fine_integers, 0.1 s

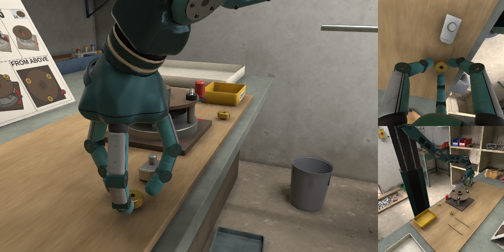R 279 461 37, 0 0 -100, -99 -11 0, 37, tips 0 -27 153, 23 13 153, -23 13 153. Base. Camera 21 681 237, 58 -74 -34, -78 -62 2
27853,46125,3737,-23377,20963,70,3725,0,-2724,15262,2310,1334,15289,-2327,1343,15281,0,0,0

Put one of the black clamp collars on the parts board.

27853,46138,5424,-23383,20976,71,3765,0,-2734,15260,2275,1325,15281,-2322,1325,15285,3,0,1
